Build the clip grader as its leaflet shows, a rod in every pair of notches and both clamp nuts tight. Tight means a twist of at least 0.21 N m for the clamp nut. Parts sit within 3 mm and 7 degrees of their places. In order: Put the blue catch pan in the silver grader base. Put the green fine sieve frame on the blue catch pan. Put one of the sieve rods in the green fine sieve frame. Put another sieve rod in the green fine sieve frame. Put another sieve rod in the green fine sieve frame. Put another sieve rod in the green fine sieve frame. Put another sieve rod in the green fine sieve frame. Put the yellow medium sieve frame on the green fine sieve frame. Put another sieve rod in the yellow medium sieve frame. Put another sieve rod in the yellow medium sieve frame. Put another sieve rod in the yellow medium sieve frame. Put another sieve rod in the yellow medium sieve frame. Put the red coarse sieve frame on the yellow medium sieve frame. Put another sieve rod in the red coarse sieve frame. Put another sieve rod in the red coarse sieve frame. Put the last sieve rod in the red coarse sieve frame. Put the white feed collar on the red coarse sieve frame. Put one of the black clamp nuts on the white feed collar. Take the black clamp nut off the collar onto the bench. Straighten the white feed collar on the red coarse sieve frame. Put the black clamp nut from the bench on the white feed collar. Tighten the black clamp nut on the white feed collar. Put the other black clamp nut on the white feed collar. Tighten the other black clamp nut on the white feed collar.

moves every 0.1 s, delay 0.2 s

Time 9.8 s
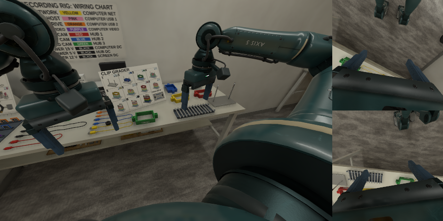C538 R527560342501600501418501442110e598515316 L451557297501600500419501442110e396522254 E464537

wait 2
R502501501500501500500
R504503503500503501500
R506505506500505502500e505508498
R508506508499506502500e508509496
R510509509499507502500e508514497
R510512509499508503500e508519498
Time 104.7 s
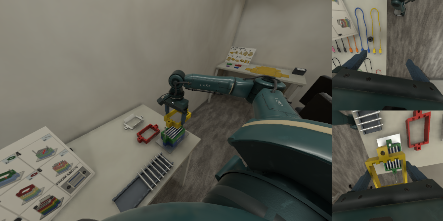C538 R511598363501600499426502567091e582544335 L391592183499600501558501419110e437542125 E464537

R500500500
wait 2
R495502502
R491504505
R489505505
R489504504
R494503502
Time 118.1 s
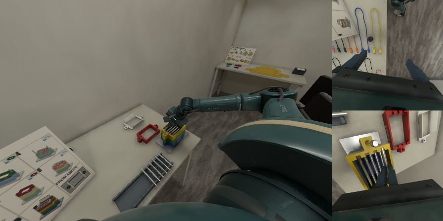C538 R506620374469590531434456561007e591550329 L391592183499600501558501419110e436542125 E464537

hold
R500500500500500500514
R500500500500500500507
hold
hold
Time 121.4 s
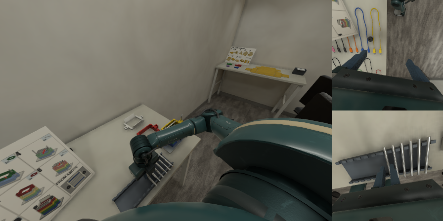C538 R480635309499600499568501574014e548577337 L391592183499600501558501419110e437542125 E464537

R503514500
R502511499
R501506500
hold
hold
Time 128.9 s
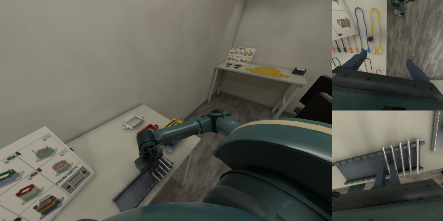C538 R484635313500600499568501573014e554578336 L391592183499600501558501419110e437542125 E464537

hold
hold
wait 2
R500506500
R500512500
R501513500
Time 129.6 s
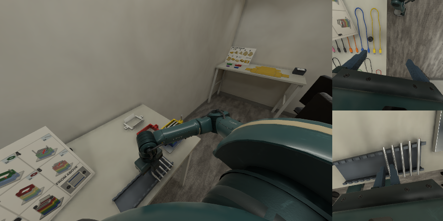C538 R484635313500600499568501573014e554578336 L391592183499600501558501419110e437542125 E464537

R501511500
R500506500
hold
hold
R500500500500501500486
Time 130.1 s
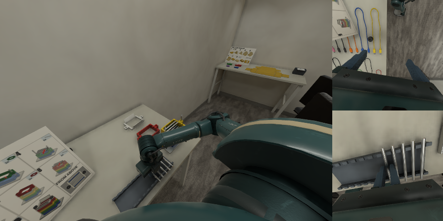C538 R485640313500600499568501573014e554580335 L391592183499600501558501419110e437542125 E464537

hold
hold
hold
R500498500500499500500
R500489502500497500500
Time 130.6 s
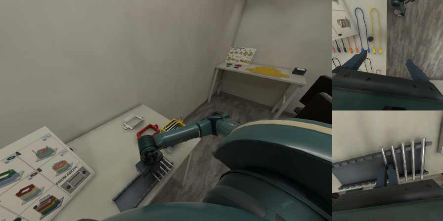C538 R485640313500600499568501573007e554580335 L391592183499600501558501419110e437542125 E464537

R501477505501493499500
R508466514504483497500
R518462523507473495500
R527463530508468494500
R533468533509468495500
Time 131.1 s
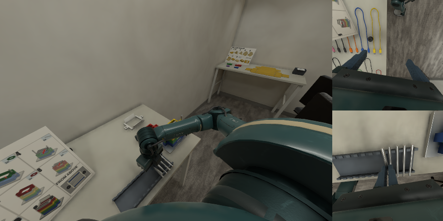C538 R488627319503600505548494588007e556572338 L391592183500600501558501419110e437542125 E464537

R537473536509468496500
R538476538510467497500
R536479540510467499500
R533483541510467500500
R529488545510467501500
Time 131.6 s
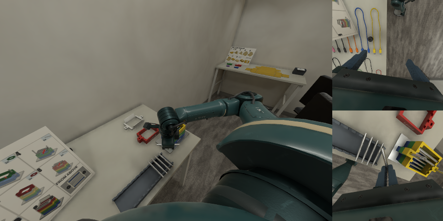C538 R509611342498596526483474595007e581555335 L391592183500600501558501419110e437542125 E464537

R521494548509468503500
R509501549509469504500
R499508545508471504500
R494513531506478503500
R493513515503487502500
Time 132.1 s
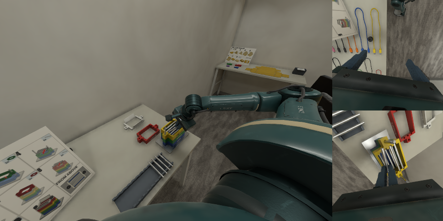C538 R515610365477591534440459569007e598546322 L391592183499600501558501419110e436542125 E464537

R495509503501494501500
hold
R499501500
hold
hold
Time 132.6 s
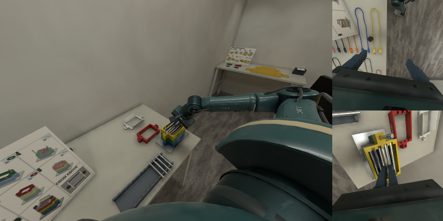C538 R513614369471590534433456560007e598547323 L391592183499600501558501419110e437542125 E464537

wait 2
R500507499
R500513499
R500512499
R499508499
R499504498500499501500
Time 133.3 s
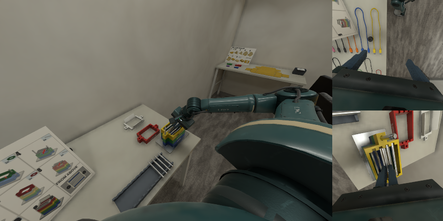C538 R513618369471590533433456560007e597548323 L391592183499600501558501419110e437542125 E464537

R499502498499499502500
R500503499497500502500
R501504500497500503500
R501505500498500502500
R501504500
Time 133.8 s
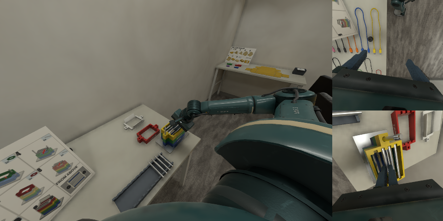C538 R513620368468590531434456561007e597548323 L391592183499600501558501419110e437542125 E464537

R500504500
hold
hold
R500504500499500500515
R500504500499500500507
hold
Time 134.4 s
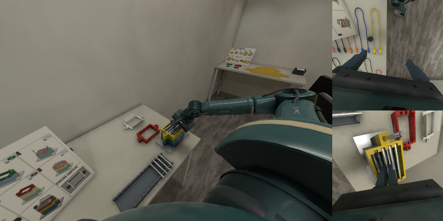C538 R513621368467590530435455561015e598548323 L391592183499600501558501419110e437542125 E464537

hold
R502496498500501499500
R505487495499503499500
R506478485497511498500
R503475472495522496500
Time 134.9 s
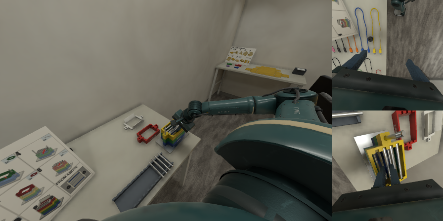C538 R514618367468590530436456563014e598547322 L391592182499600501558501419110e437542125 E464537

R496480462493530494500
R488488458491533495500e475510522
R482497457491533496500e464515528
R477505457490534497500e455520530
R474512457490534498500
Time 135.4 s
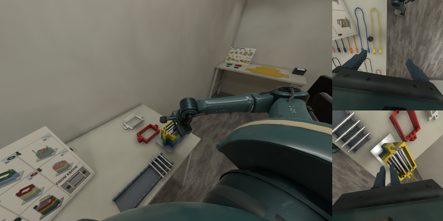C538 R511610347491596528475471592014e590550329 L391592183499600501558501419110e436542125 E464537

R471516459490534499500
R470521461489534501500
R470526465490533503500
R473530469491532504500
R477533476492531504500
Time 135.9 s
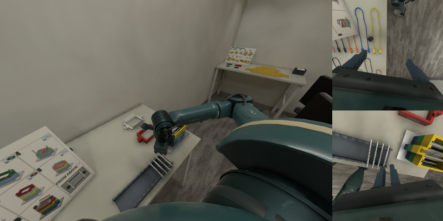C538 R496620325503599510535490593014e565565339 L391592183499600501558501419110e437542125 E464537

R484531484493525504500
R491524493496516503500
R497514498498508502500
R499506500
hold
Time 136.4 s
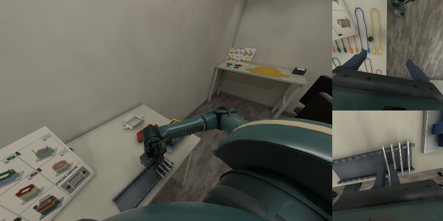C538 R489634317500600499568501573014e559575336 L391592183499600501558501419110e437542125 E464537

hold
hold
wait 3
R500507499
R499513498
R499514499
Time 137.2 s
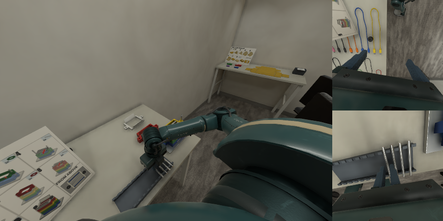C538 R489637317499600499568502573014e560575336 L391592183499600501558501419110e437542125 E464537

R500511500
R501507500
hold
hold
hold
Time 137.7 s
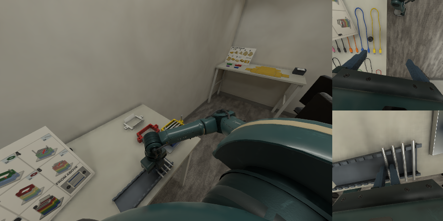C538 R489641317499600499568502573014e559577335 L391592183499600501558501419110e437542125 E464537

R500500500500500500486
hold
hold
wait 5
R500494501500498500500
R501485502500496500500
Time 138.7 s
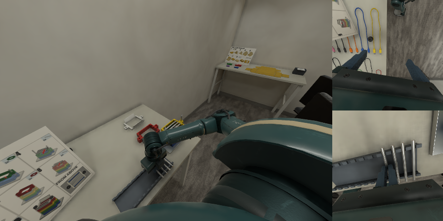C538 R489641317499600499568502573007e559577335 L391592183499600501558501419110e437542125 E464537

R506474506500489500500
R513465513500477499500
R520462519500469499500
R524463524499467499500
R526466529499466498500e528468500
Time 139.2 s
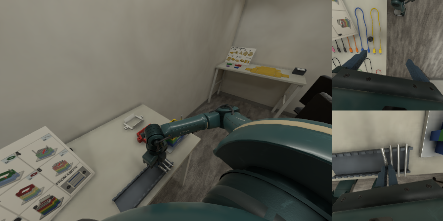C538 R492628321500600499548501588007e565568338 L391592183499600501558501419110e437542125 E464537

R526470532500465498500e527471497
R526475535500465498500
R526478538500465498500
R526484542500465499500
R526492545501465499500
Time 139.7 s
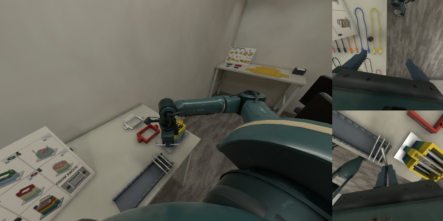C538 R506612339504600499486501599007e580554335 L391592183500600501558501419110e437542125 E464537

R522502545501467499500
R514511543501468499500
R507516533501475499500
R502517518501487499500
R500513506
